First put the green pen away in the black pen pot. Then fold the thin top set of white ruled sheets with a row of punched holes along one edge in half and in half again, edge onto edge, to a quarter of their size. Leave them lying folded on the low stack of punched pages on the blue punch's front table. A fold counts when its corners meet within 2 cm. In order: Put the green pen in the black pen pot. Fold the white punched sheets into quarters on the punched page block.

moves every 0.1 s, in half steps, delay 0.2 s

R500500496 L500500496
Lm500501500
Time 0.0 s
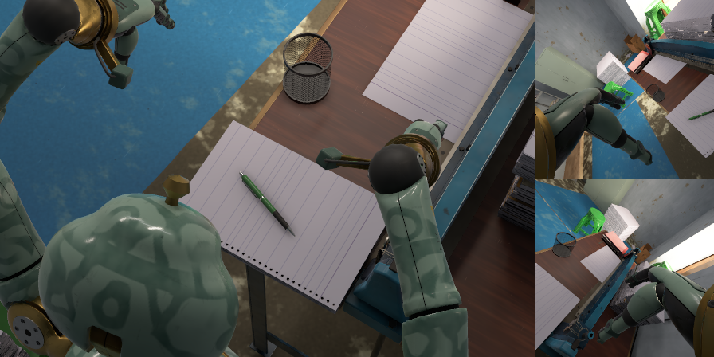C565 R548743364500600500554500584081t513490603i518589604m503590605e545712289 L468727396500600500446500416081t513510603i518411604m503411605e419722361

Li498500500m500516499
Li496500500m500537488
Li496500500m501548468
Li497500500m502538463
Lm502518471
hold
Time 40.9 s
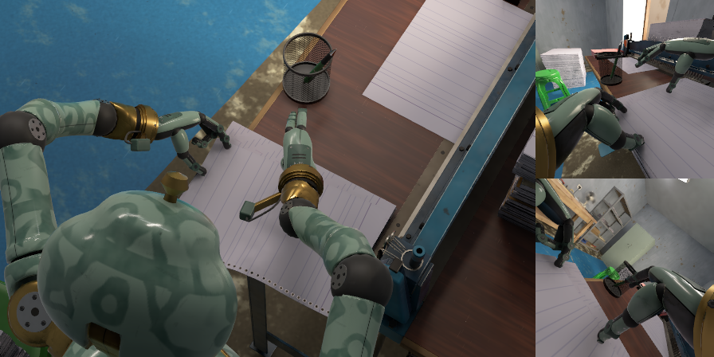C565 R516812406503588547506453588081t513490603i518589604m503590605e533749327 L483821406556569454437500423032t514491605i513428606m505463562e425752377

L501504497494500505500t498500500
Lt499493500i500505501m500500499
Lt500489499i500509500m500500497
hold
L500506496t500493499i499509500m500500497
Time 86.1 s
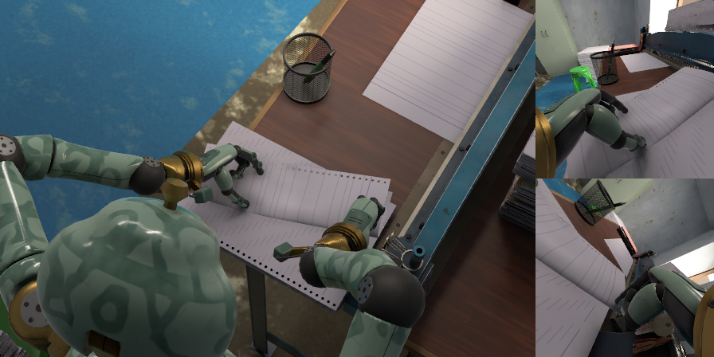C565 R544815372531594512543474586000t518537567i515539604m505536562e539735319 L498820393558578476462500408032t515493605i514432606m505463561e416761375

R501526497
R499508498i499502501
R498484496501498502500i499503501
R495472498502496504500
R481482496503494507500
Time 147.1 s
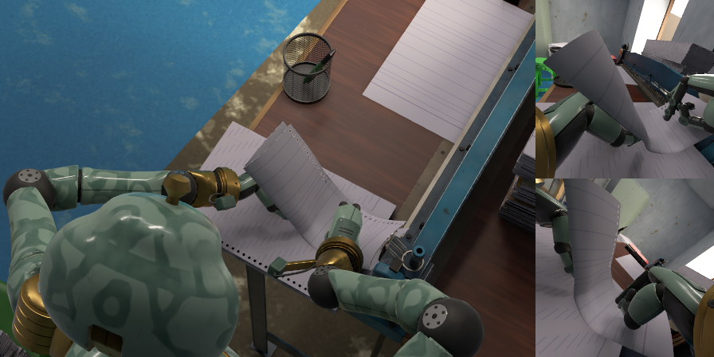C565 R532816372505596528537473589000t518537567i514540605m505536562e556745313 L518817383576550458451500413020t513483604i513438605m505464562e421783372

R496516500502500504500 L494498501
R485508506503500507500 L481494506501502502500
R475506513502498514500i500501500 L467490515
R468506521504498518500 L458488523503502503500
R464506523504498520500 L454486525503504503500
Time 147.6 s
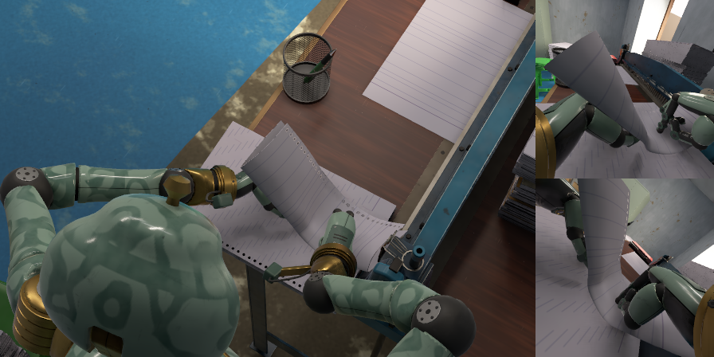C565 R530820373500596528538474589000t518537567i514540605m505536562e555749315 L515816385575551457451500413019t513483604i513438605m505464562e419778372

R462506523503498523500 L452482526502504504500
R462506523504498524500e502530504 L452480526502502504500
R462506523504498529500i500502501 L453480523502500504500t500501500
R464506523505498531500 L455478522502500504500
R464508523506498532500i499503501 L456478524502500504500
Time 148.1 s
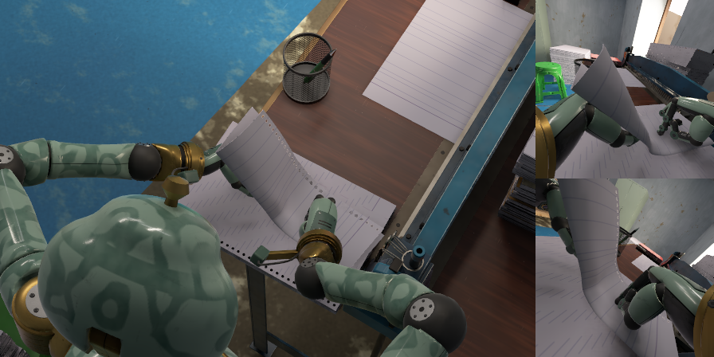C565 R519820380480593531542479588000t518537567i515538604m505536562e554755316 L502811392573554457449501414019t513483604i513438605m505464562e413763373

R464508523506498532500i499504501 L458478523502500504500
R464508523506498532500 L459478521
R462508523505498531500i499504501 L460478518502502504500e494464492
R462508523505496531500 L460478518e497466493
R463508521505496531500 L464478518501500502500
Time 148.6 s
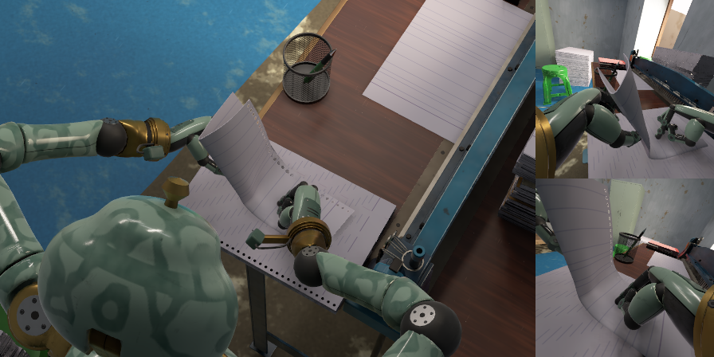C565 R509821387453581535545488588000t518537567i515538604m505536562e553764317 L490805399571556458449500414020t512483604i513438605m505464562e409752370

R472508515503498523500i499505502 L473482512
R482506508502498514500i499506502 L482488508
R490506502501500508500
Ri499507502 L499498498
R497506499i498507502
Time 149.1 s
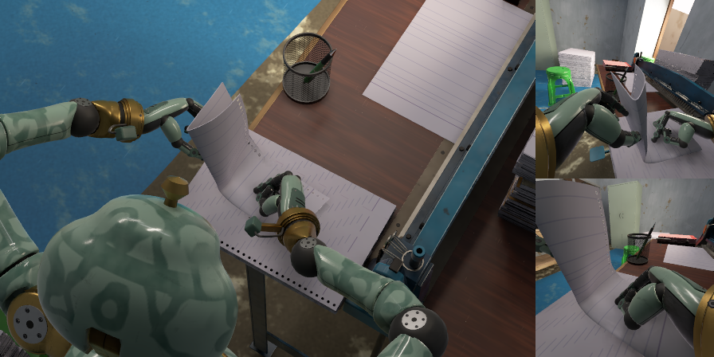C565 R501821392437569536545495589000t518537567i515538604m505536562e552771317 L482801403570557458449500414020t512483604i513438605m505464562e408748369

Ri498508502
hold
hold
Ri498508502 L506498493501502502500
L514498487501504502500
Ri498509502 L528496479500506500500
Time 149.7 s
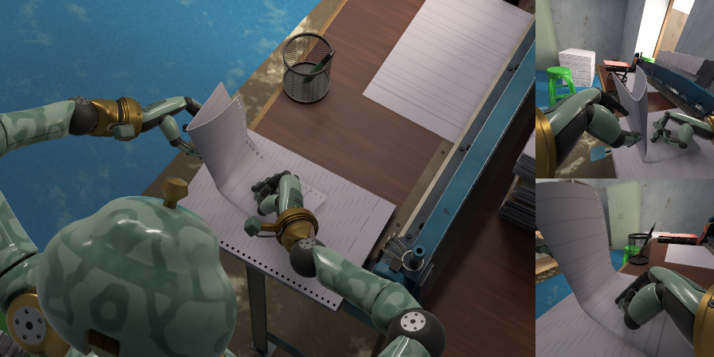C565 R501821392437568537545494589000t518537567i515539604m505536562e551771317 L482801403570557458448500414020t512483604i513438605m505464562e408748369

L536494473500508500500
L541498469500510500500
Ri498509502 L543504468500510500500
Ri498510502 L540508467499508498500
L537512470499506498500
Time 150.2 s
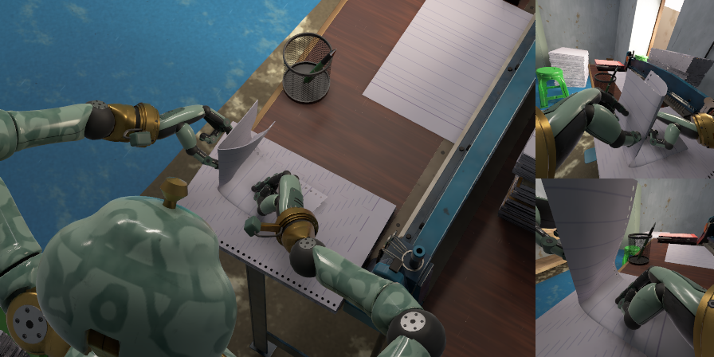C565 R501821392437568537545494589000t518537567i515539604m505536562e551771317 L491800396567558453442500418020t512483604i513438605m505464562e412747371

L532514473499504498500
Ri498511502 L525514478498502496500
L518512486498502496500
L511508491
Ri498511502 L506504493t500499500
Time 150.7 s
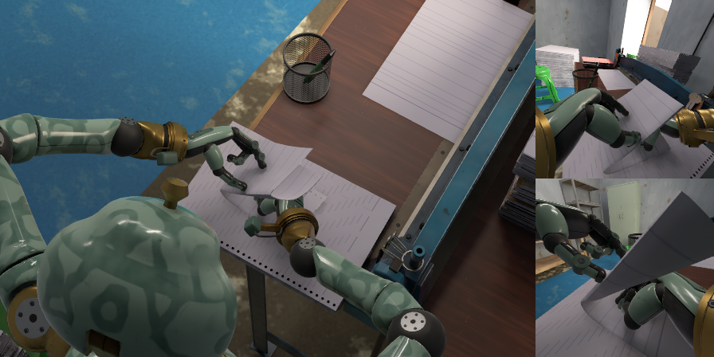C565 R501821392436568537545494589000t518537567i515540604m505536562e551771317 L500804389566556449439500421020t512483604i513438605m505464562e415752374

hold
Ri498511502
Rt499500500i498511502 Lt501499500
Ri498512502 Li499500500
R503500497
R508494492 L504502498i499501500
R522486481i498509501 L505504496499500498500
